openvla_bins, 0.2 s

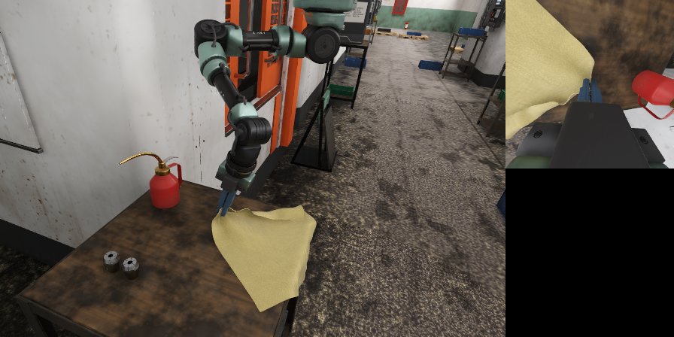R -78 106 759, -32 76 57, -88 -47 12, 2. Camera 1412, 5 -86 -51

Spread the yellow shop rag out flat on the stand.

110 129 127 134 104 116 11
